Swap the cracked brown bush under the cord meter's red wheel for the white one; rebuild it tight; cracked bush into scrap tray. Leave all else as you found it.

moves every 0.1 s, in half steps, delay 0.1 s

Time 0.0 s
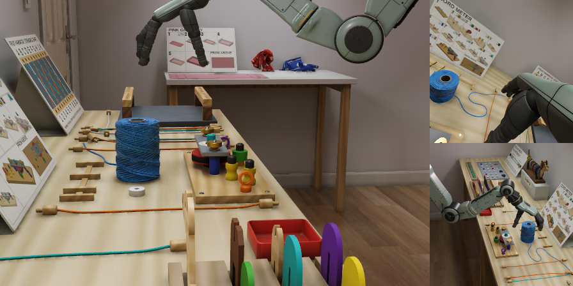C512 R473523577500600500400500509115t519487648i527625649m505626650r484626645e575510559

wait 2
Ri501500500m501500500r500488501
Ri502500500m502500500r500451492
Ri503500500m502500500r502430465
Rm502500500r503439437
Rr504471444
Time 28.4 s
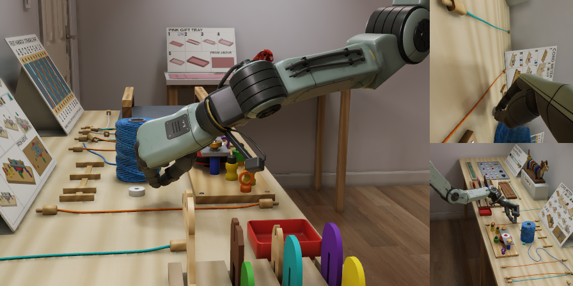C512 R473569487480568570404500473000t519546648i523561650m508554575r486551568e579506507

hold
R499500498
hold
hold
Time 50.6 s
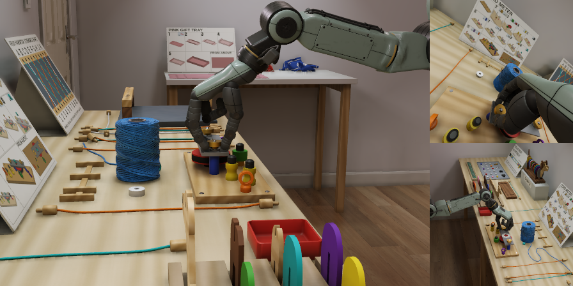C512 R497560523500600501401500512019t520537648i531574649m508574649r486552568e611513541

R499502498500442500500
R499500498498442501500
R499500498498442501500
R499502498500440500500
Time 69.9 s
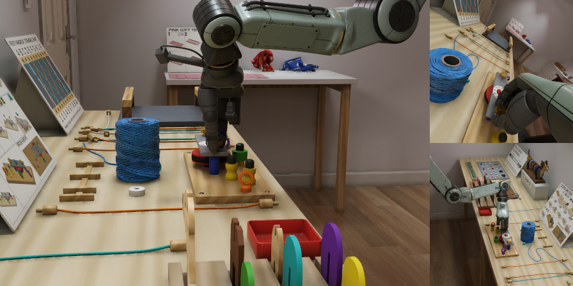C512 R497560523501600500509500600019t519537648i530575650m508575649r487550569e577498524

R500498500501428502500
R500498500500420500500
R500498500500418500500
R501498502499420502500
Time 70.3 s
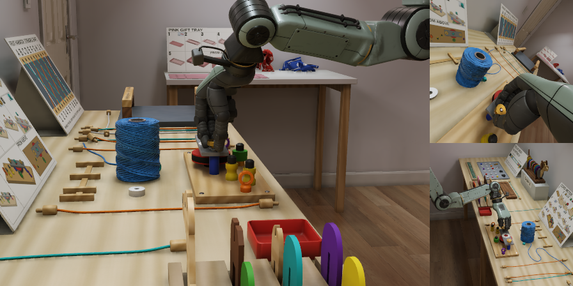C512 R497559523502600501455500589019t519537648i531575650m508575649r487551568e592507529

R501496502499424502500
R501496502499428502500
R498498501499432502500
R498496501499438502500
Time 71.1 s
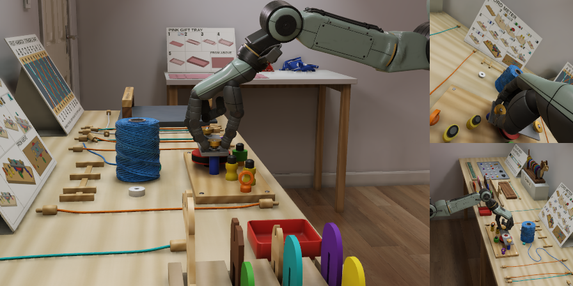C512 R497559523500600501400500505019t520537648i531575650m508575649r487551568e611513541

R498496501498444501500
R498496501498442501500
R498494501498442501500t501523492r500501500
R498494499498440501500
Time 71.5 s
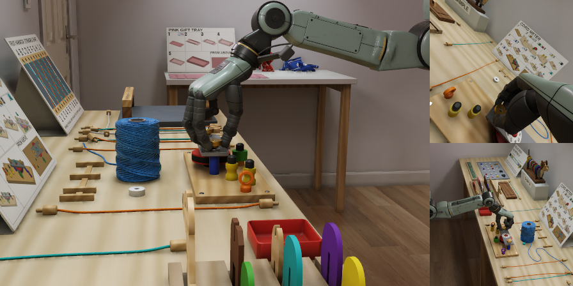C512 R497559523499600501407500462019t520537648i531575650m508575649r487551568e609513543

R498494499498438499500
R498494499498434499500
R498494499499430498500
R498494499499426498500
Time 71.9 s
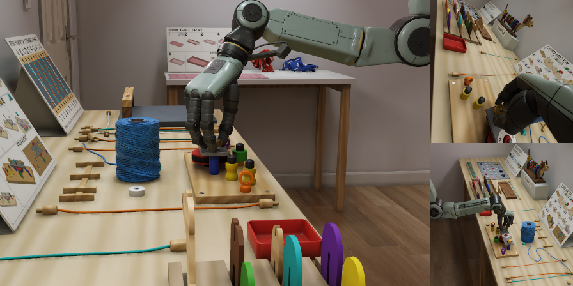C512 R497559523499600501437500423019t519537648i531575650m508575649r486552568e600511545

R498494499498420499500
R498494499498416499500
R498494499499414498500
R499492496499416498500
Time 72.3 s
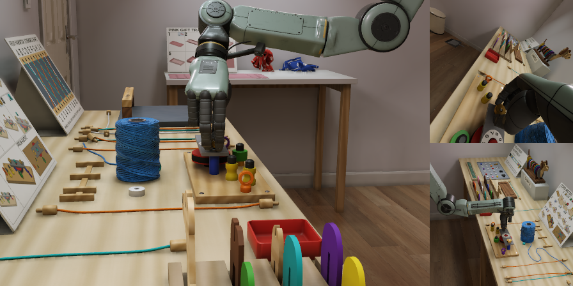C512 R497559523499600500493500400019t519537648i531575650m508575649r486552568e583504548

R499492496499430498500
R499492498499444498500
R499492498499460498500
R499492498499472498500
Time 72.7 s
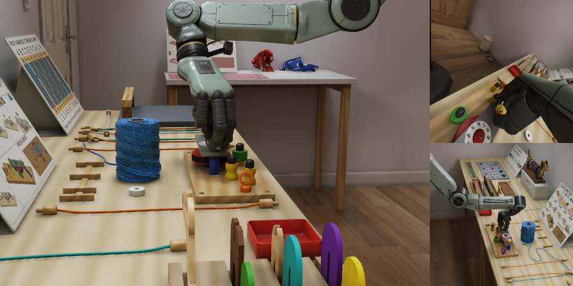C512 R497559523499600499542500409019t519537648i531575650m508575649r486552568e566494547

hold
R499492498500496500500t500523492i498488496m500491497
hold
hold
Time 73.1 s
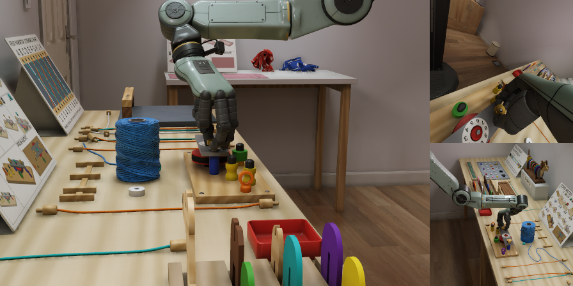C512 R497559523500600499550499413019t519537648i531575650m508575649r486552568e563490546

Rt500516495i499492497m500493497
Rt500505499i500498499m500498499
Rt500499500i500501500m500501500
hold
Ri499501500m500501500
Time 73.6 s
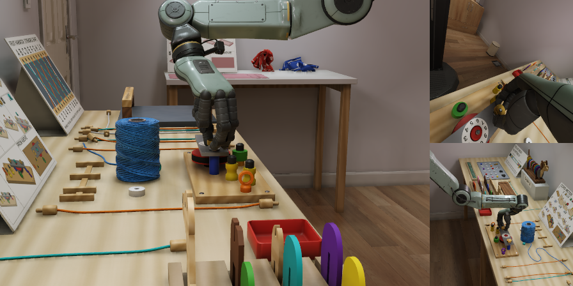C512 R497559523500600499550499413021t519536648i532576650m508576650r486552568e562490546

Rt500500499m500501500
Rt500498500i500503500m500504500
Rt501494500i500507500m500506500r500498504
Rt501493500i500508500r500497507
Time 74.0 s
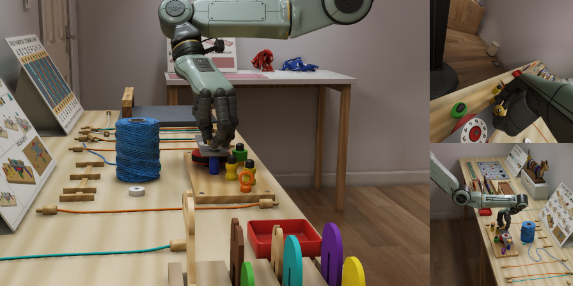C512 R497558523500600499550499414027t519533648i531579650m508579650r487552568e562490546

Rt500496500i500504500r500497508
Rr500499507
Rm500501500r500500505
hold
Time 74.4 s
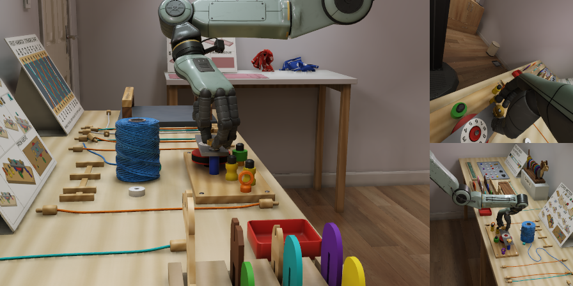C512 R497558523500600499550499413036t519528648i531584650m508583650r487548577e562490546

Rr500500502
R502500499500502500500
R500500500500514500500
R500500500500530500500
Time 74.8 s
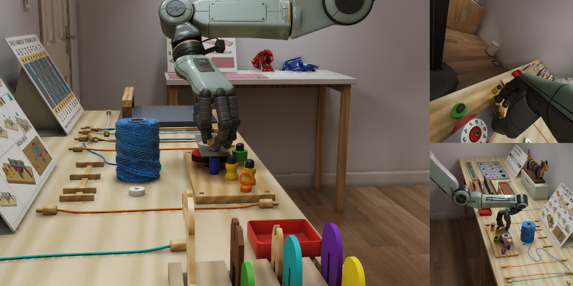C512 R497558523500600499548499412037t519528648i531584650m508584650r487548580e563491546

R502502499500546500500
R500502500500560500500
R501500502500572500500
R502500499500580500500
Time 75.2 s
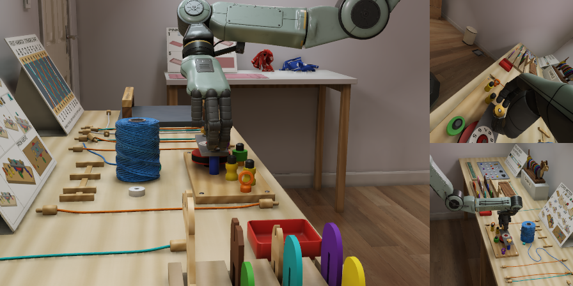C512 R497558523500600500511500401037t519528648i531584650m508584650r487549580e572498547

R502502499500584500500
R500502500501582502500
R500502500501578502500
R502502499501572502500
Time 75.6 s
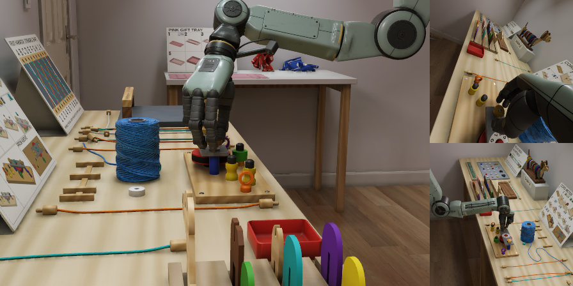C512 R497558523500600500450500414037t519528648i531584650m508584650r487549580e590507547

R502502499501566502500
R500500500501564502500
R500500500501562502500
R500502500501558502500
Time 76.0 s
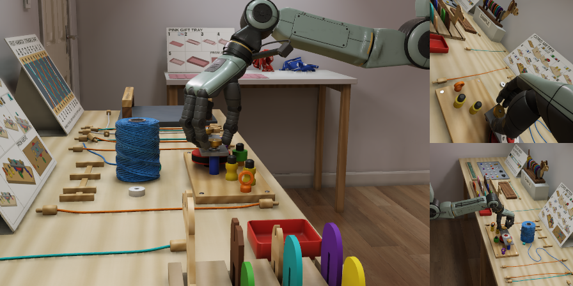C512 R497558523500600500413500450037t519528648i531584650m508584650r487549580e604512544

R499502498502556501500
R499502498502556501500
R500502500502558501500
R500502500502558499500
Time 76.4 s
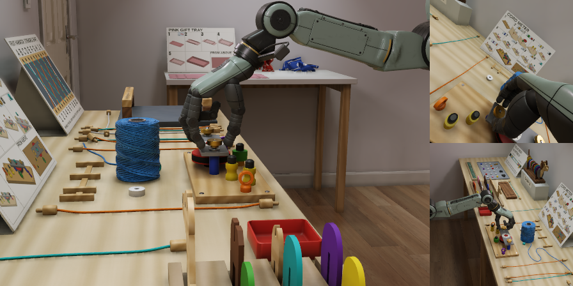C512 R497559523500600500400500492037t519528648i531584650m508584650r487548580e611513542

R500500500500556500500
R500500500502558499500
R499502498502560499500
R499502498502562499500
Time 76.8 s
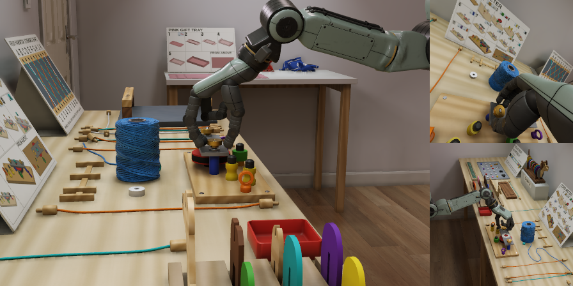C512 R497559523500600500407500537037t519528648i531584650m508584650r487549580e610513539

R500500500502564499500
R500500500501570498500
R499502498501576498500
R498500499501578498500
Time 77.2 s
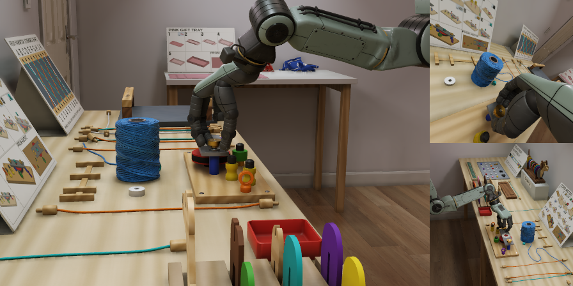C512 R497559523500600500438500579037t519528648i531584650m508584650r487548580e601511534

R498500501501582498500
R500500500501582498500
R502500499499574498500
R500498500499560498500
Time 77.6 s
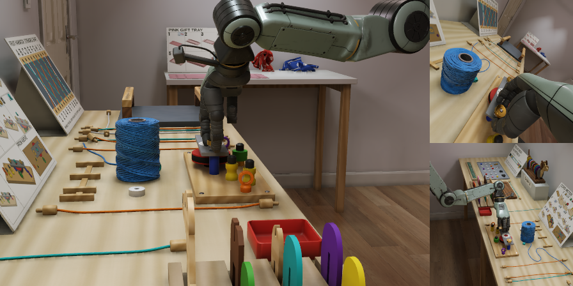C512 R497559523499600500496500600037t519528648i531584650m508584650r487548580e585503526

R500498500499544496500
R500498500499528498500
R500500500501514498500
hold
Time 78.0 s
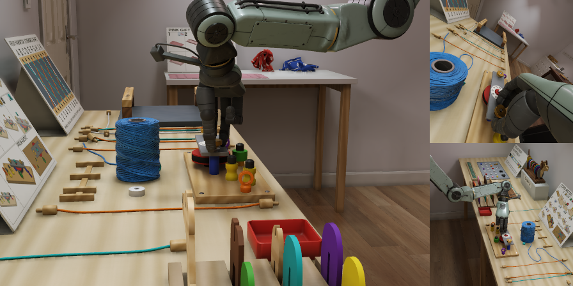C512 R497559523500600501525499597037t519528648i531584650m508584650r487548580e574497523

R500498500
hold
Rt500502500i500497500m500497500
Rt500505500i500494500m500494500
Rt500508500i500491500m500491500
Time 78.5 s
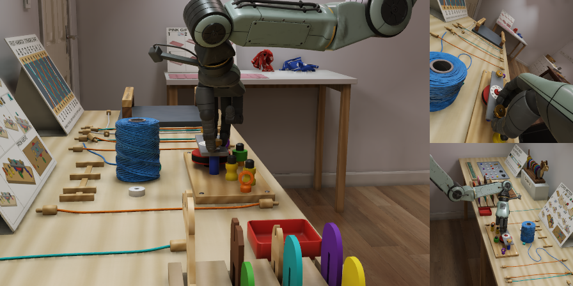C512 R497559523501600501526499597037t519528648i531584650m508584650r487549580e573496523

Rt500509500i500495500m500495500
Rt500503500i500495500m500495500
Ri499499499m500498499
Rt501510497i499494498m500493497r500500497
Rt502520494i498490497m499490496r500500496
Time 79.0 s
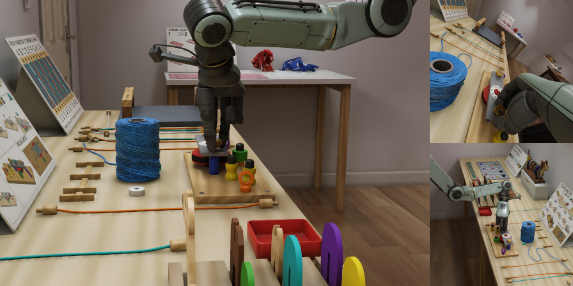C512 R497559523501600501526499597023t519535649i531576650m508577650r487548580e573496523

Rt503523492i498489497m499489495
Rt502524492i498488496m499488495r500500497
Rt502518495i499491498m500491497r500500497
Rt501515496i499492498m500492497r500500497
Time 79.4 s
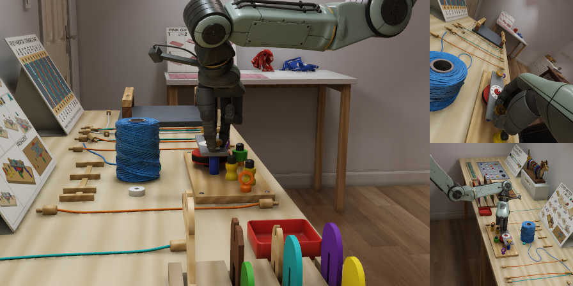C512 R497559523501600501526499597019t519537648i531574650m507575649r487549576e573496523

Rr500501497
R500500500498496501500r500501497
R500500500498486501500
R501500502500472500500t501516495r500501497
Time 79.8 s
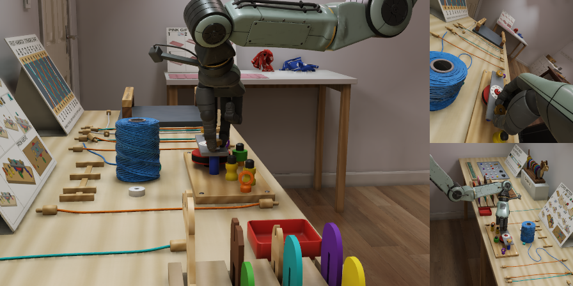C512 R497559523501600500525499597019t519536648i531574650m508575650r487549572e574496523

R500500500500460500500
R500500500500446500500t501518495i498492497r500501498
R500500500501430502500t502520494i498490497m500490496r500501498
R500500500501420502500t502523493i498489497m500489496
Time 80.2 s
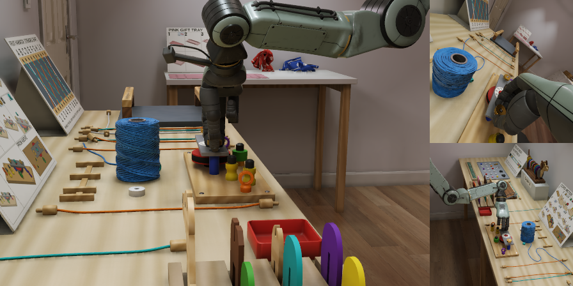C512 R497559523501600500494500600019t519536648i531574650m507575649r487550569e582502525

R500498500500416500500t502524492i498489496r500501499
R498498501498418501500
R499498502499424502500m500489495
R501498502499428502500
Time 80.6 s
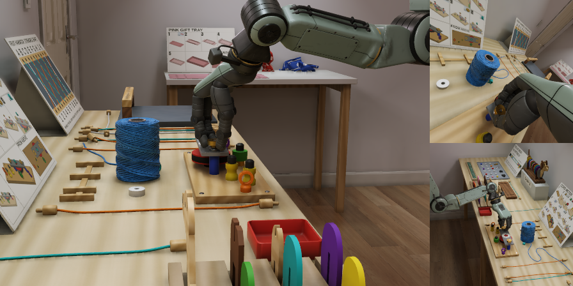C512 R497559523501600501436500577019t519536648i531574650m508574650r487552567e599510533

R500498500499434502500
R498498501499438502500
R499498502498438501500
R500498500498440501500
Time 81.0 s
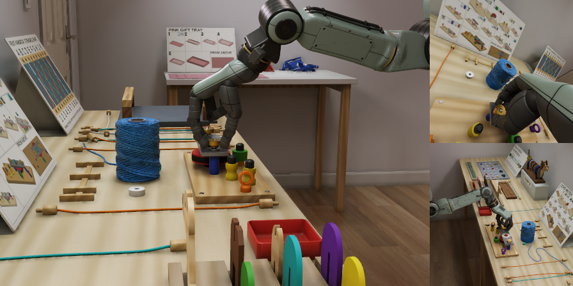C512 R497559523500600501406500535019t520536648i531574649m508574649r487552567e609513539

R500496500498444501500
R498496501498444501500
R498496501498442501500
R500496500498444501500
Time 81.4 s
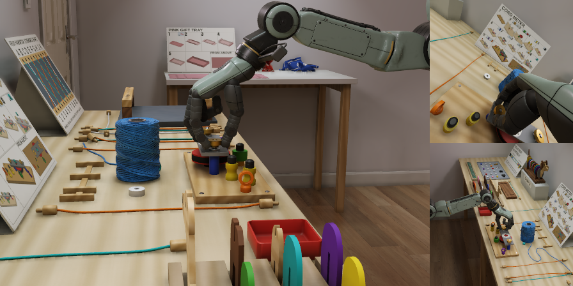C512 R497559523500600501400500490019t520536648i531574649m508574649r487552567e611513542

R500496500500444500500
R500496500500440500500
R500496500498438501500t500523492
R500496500498436499500
